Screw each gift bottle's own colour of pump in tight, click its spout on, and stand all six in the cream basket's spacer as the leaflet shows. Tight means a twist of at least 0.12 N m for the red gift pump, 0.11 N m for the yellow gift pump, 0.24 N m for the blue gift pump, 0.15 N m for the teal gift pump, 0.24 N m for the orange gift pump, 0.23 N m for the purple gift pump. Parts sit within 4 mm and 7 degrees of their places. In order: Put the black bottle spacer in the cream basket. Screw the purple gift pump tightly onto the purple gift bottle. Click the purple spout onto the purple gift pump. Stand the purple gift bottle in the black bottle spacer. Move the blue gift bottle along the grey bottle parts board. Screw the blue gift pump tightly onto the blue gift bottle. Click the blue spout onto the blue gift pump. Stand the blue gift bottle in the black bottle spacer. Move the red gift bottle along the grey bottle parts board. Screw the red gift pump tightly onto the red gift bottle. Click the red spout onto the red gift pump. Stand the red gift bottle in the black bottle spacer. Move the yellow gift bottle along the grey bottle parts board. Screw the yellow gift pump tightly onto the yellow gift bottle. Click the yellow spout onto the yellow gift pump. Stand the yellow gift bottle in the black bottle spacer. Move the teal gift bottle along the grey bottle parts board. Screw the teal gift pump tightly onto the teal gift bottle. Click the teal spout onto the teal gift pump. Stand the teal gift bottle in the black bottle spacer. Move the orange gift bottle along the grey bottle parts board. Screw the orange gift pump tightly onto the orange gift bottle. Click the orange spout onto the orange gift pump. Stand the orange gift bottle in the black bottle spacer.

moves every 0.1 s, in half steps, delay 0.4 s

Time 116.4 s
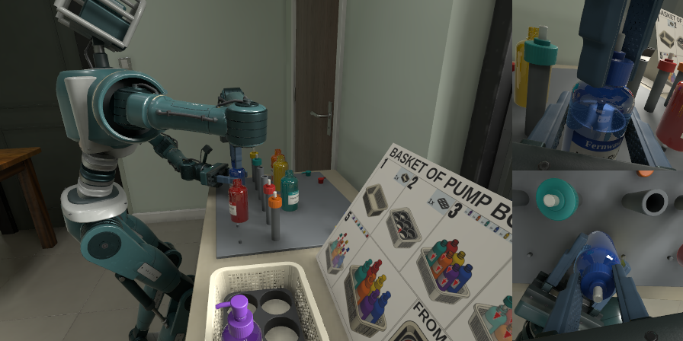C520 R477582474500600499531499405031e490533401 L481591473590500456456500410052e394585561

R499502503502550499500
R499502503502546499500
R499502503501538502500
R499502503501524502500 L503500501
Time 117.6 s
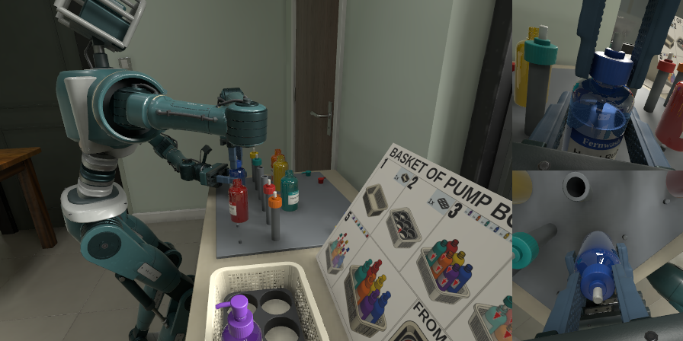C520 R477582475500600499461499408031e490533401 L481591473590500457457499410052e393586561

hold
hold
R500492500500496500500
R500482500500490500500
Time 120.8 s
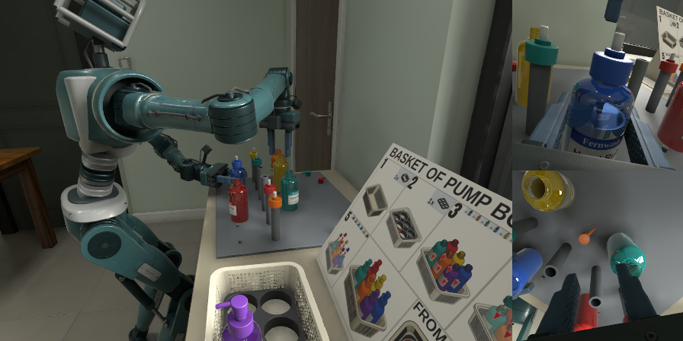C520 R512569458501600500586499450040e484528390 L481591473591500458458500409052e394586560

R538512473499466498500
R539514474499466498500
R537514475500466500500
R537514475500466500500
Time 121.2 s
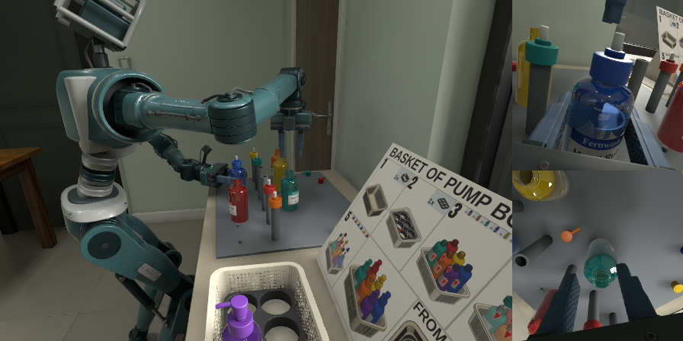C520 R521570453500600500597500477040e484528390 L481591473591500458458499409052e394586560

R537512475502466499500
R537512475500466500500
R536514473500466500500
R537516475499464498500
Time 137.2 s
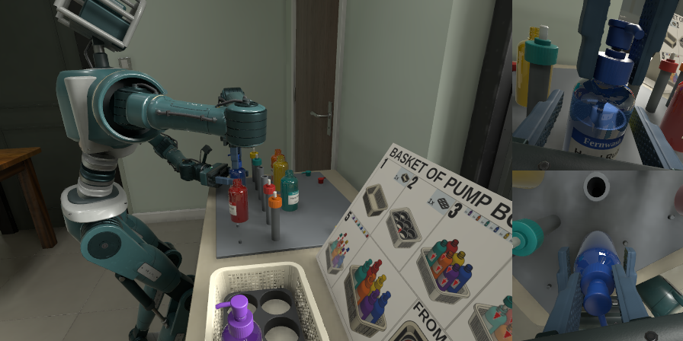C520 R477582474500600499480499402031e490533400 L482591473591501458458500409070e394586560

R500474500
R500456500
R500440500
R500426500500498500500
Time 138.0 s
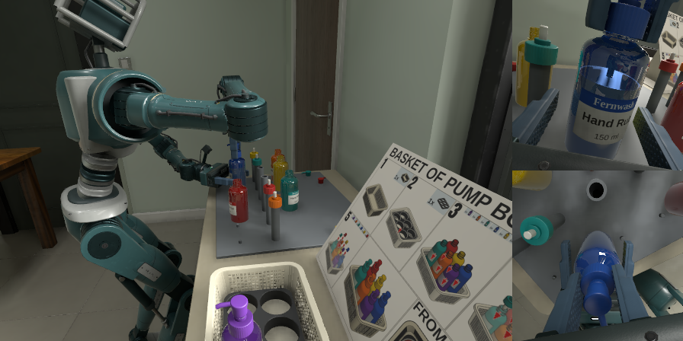C520 R478571474501600499480499402031e490530401 L482591473591500458458500409080e394586560

R509430460500496500500e480458463
R513460436500496500500
R514490420500496500500
R518502409498496501500
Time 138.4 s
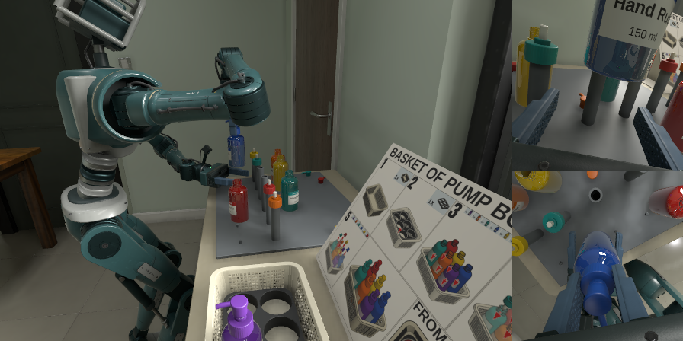C520 R478554473501600499482500402031e491522403 L482591473591500458458500409080e394586560

R518500409498496501500
R519496411500496500500
R519496412500496500500
R514498433
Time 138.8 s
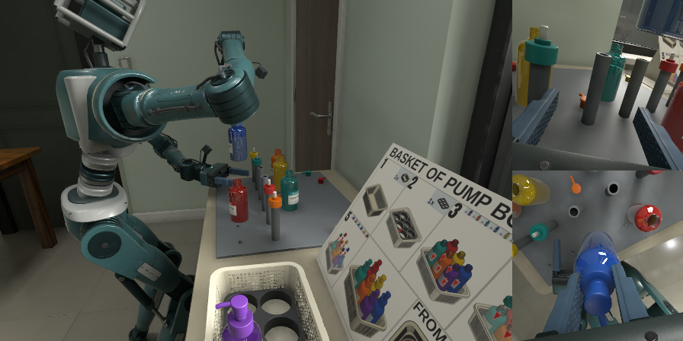C520 R481545458501600500485500401031e484518391 L482591473591501458458500409080e394585560

R508500458
R506500471
R506500472499498498500
R506498471e474500484
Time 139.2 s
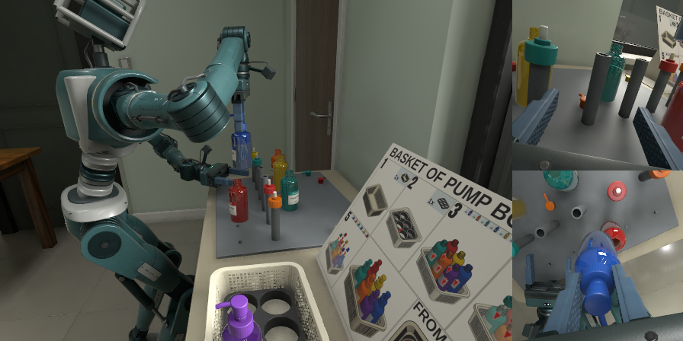C520 R484545439500600500488500401031e471522375 L481591473591501458458500409080e394585560

R506498471
R507500452500498500500e453492472 Le499500498
R512500425
R516500410500496500500e414478460
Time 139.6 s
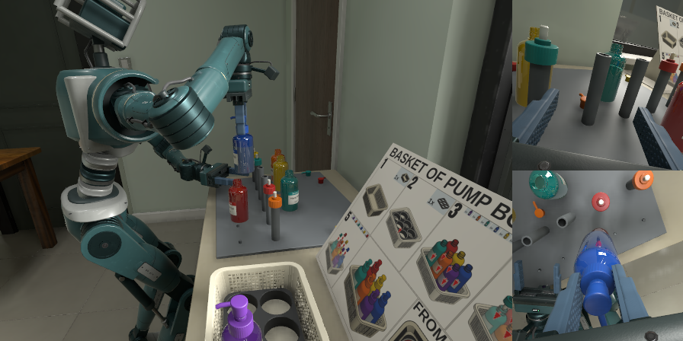C520 R485545433501600499489500401031e464524370 L482591473591501458458500409080e394585560

R518504409500496500500e410464466
R519506411e412452474
R520506410499496498500e417446485
R519506408e424440495
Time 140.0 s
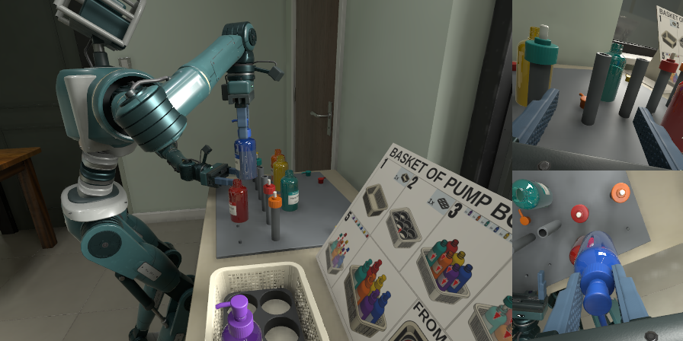C520 R487545422500600499490499400031e454523364 L482591473591501458458500409080e393585560

R518506409499496498500
R515506408
R515508408500496500500
R514506411
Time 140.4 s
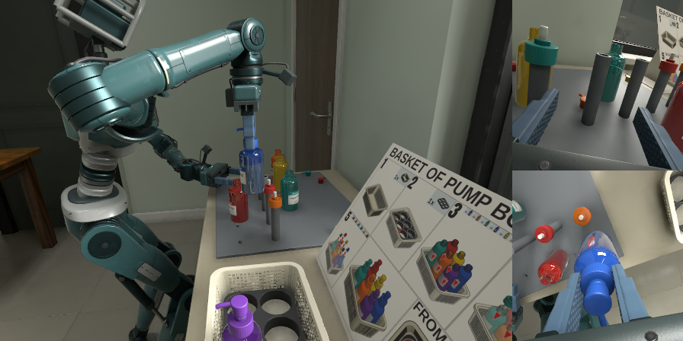C520 R491547400500600500493500400031e435513358 L481591473591501458458500409080e394585560

R514506411498496501500
R515506412
R517506412498496501500
R516504410499496498500
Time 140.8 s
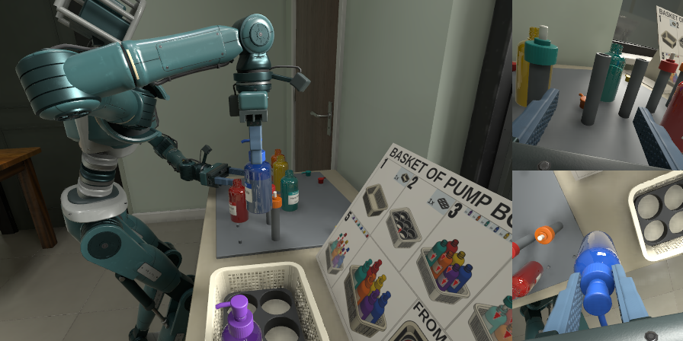C520 R495548380501600500496500400031e425509358 L481591473591501458458500409080e394586560

R513502409499496498500
R513500409499496498500
R515500408498494501500
R513500409498494501500
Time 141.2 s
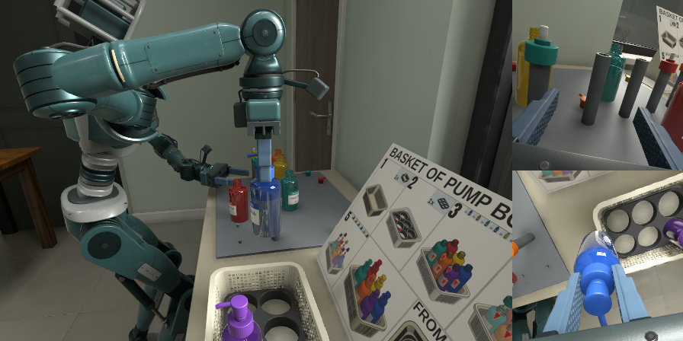C520 R497550364500600500498500400031e424508358 L482591473591501458458500409080e394586560

R511500410500494500500e538510504
R511504410499494498500
R516510410
R514532433498496501500
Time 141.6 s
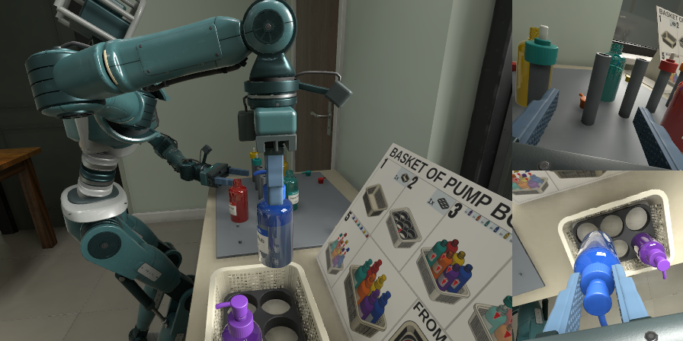C520 R500550344501600500501500400031e428508358 L481591473591501458458500409080e394586560

R508560467
R504570489
R501564497
R500552500
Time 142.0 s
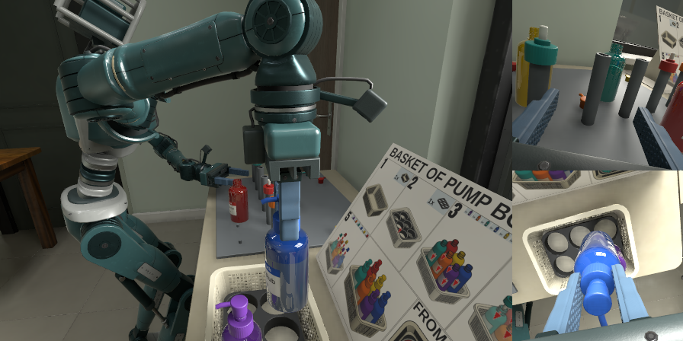C520 R503552322501600500505500400031e438510359 L481591473591501458458500409080e394586560

R500544500
R500534500
R499524503
R499512503
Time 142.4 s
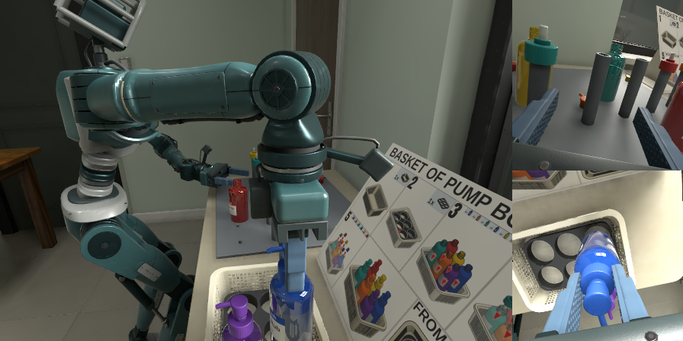C520 R503566319500600499507499400031e440514359 L481591473591501458458500409080e394586560

hold
hold
R496502502
R494504501
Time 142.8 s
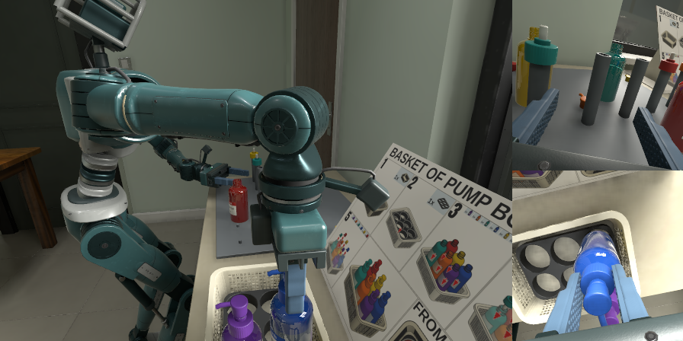C520 R503573320500600499507499400031e439516359 L482591473591501458458500409080e394586560

R495506498
R497508499
R500512500e497510499
R499516503
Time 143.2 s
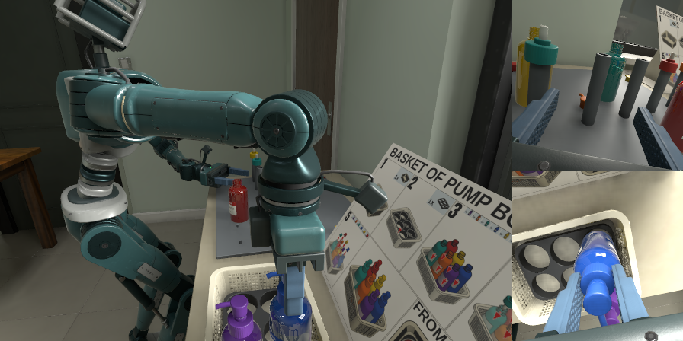C520 R503574320500600499507499400031e439516358 L482591473591501458458500409080e394586560

R498518501
R500518500
R500520500
R501518502
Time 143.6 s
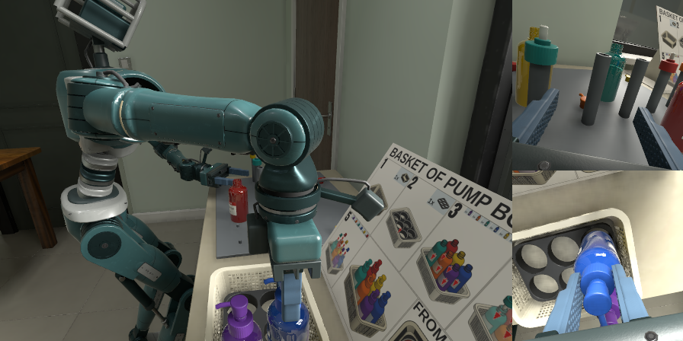C520 R502576319500600499507499400031e438517358 L482591473591501458458500409080e394586560

R501514502
R500512500
R500508500
R500504500
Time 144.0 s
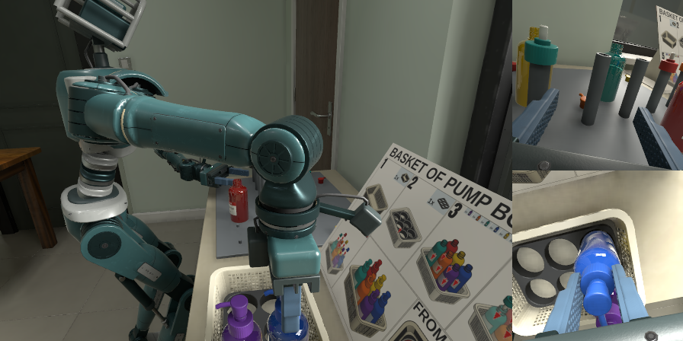C520 R502581320500600499507499400031e438519358 L482591473591501458458500409080e394586560

R498502501
hold
hold
R500500500
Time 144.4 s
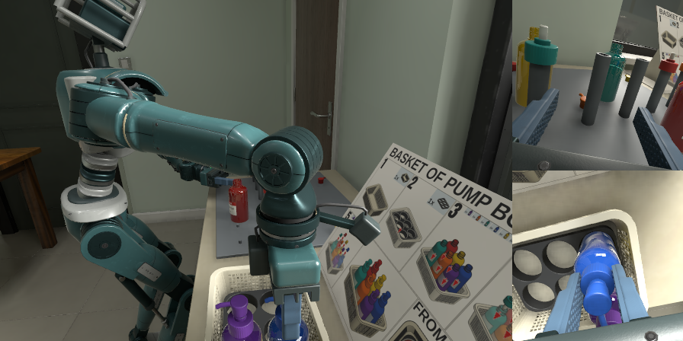C520 R502583320500600499507499400031e438519358 L482591473591501458458500409080e394586560

hold
hold
R500502500500500500514
R500502500500500500511
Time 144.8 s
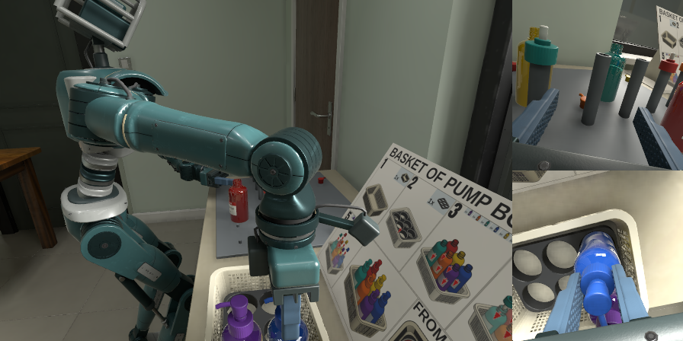C520 R502583320500600499507499400031e438519358 L482591473591501458458500409080e394586560

hold
hold
hold
hold
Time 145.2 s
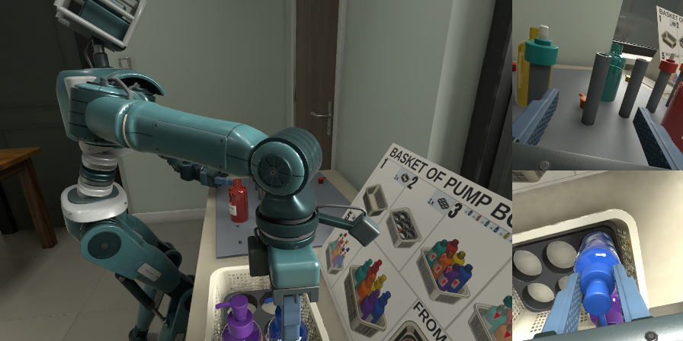C520 R502584320500600499507499400038e438519358 L481591473591500458458500409080e394586560

hold
hold
R500488500
R500472500
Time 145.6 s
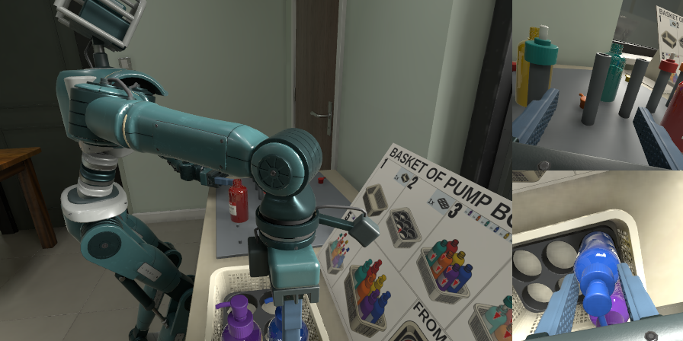C520 R502584320500600499507499400042e438519358 L481591473591501458458500409080e394586560

R498456501
R498444501500496500500
R499436503500486500500
R497434508500476500500e493488499
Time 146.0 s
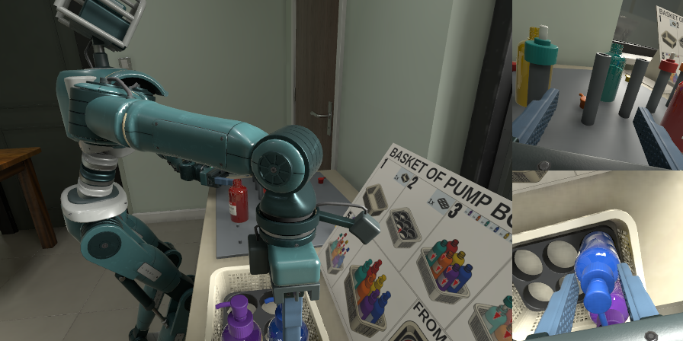C520 R502582320500600499507499400042e438519358 L482591473591501458458500409080e394586560

R495444522500468500500
R492462538500466500500
R490482556500466500500
R487494569500466500500
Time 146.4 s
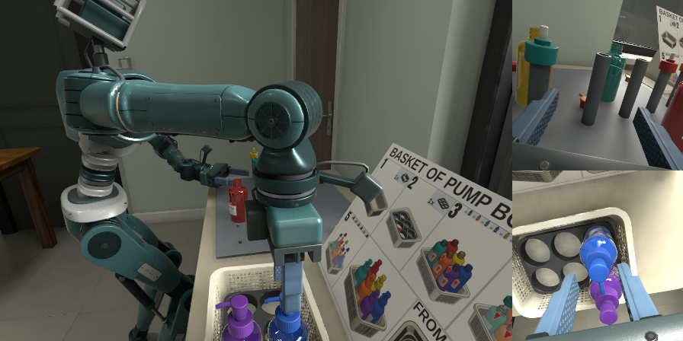C520 R502570320501600499513499401042e437516358 L482591473591500458458500409080e394586560

R485500574500466500500
R485500574503466501500
R486498571503466501500e472502498
R487498573503466501500
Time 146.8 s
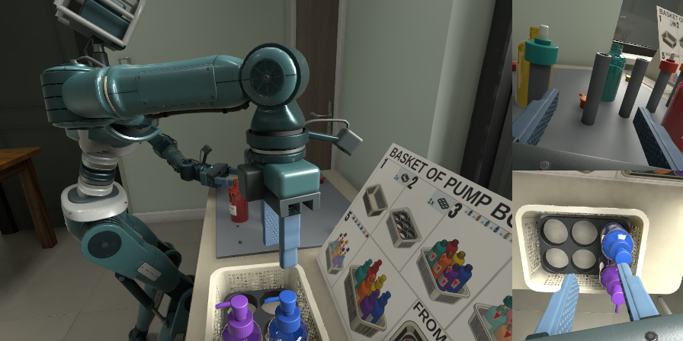C520 R500563330501600499537499407042e431513357 L482591473591501458458500409080e393585560

R485496574500466500500
R483496575500466500500
R483498575501466502500e486504498
R483498575503466501500
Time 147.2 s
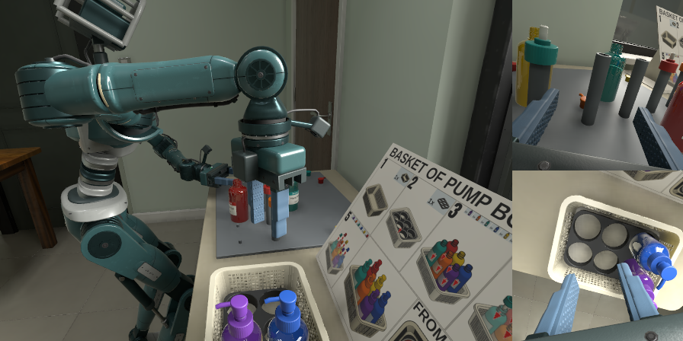C520 R497562345501600499560499420042e424512357 L482591473591500458458500409080e393585560

R485500574502466499500
R487500573500466500500
R486500571501466502500
R484502572501466502500e506510499
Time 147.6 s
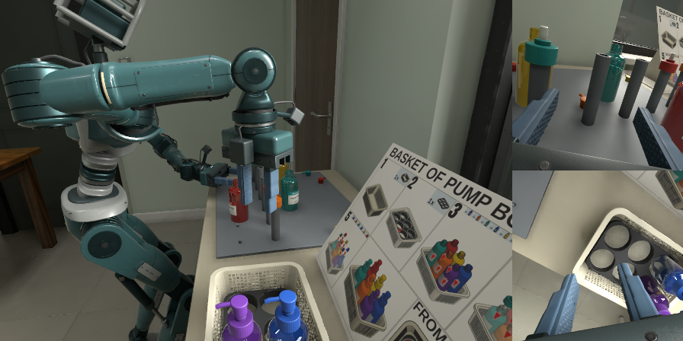C520 R494562360501600499576499435042e420512357 L481591473591500458458500409080e393585560

R485504570502466499500
R488504566502466499500
R488504562501466502500
R487504560501466502500
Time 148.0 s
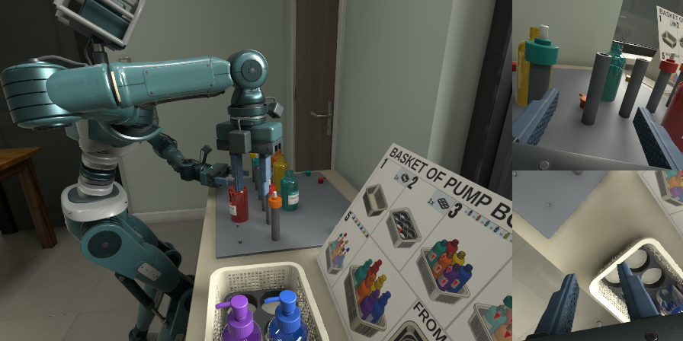C520 R491562377501600500591499460042e419512357 L482591473591501458458500409080e393585560

R488506557500466500500
R489508559500466500500
R491508558501466502500
R490506556503466501500e532512502
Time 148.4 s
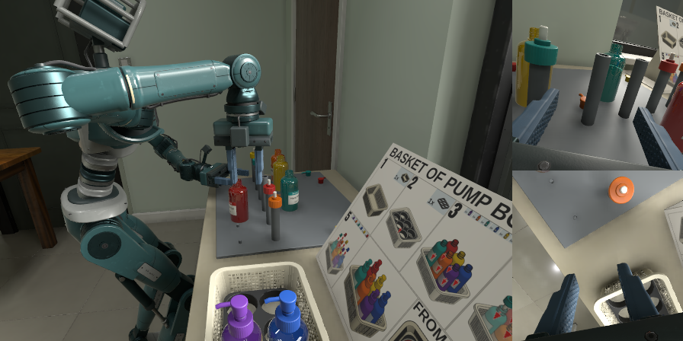C520 R489563391501600500599499484042e422514356 L481591473591500458458500409080e394586560

R488506557502466499500
R489504559500468500500
R488506562500466500500
R487506560500466500500
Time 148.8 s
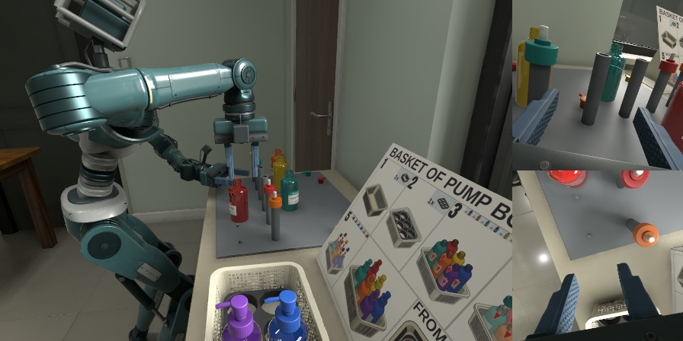C520 R486564404500600500600500510042e427514357 L482591473591501458458500409080e394586560

R486506558500466500500
R489506559501466502500
R490506556501468502500
R490506552500470500500
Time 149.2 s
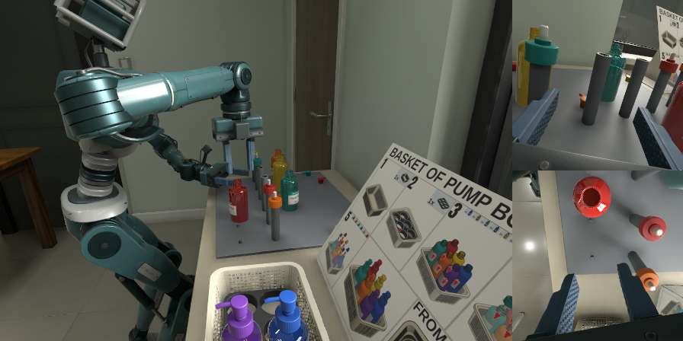C520 R484565415500600500595499531042e436516358 L482591473591501458458500409080e394586560

R493514541502472499500
R496522529502476499500
R498528514500480500500
R498532505500484500500
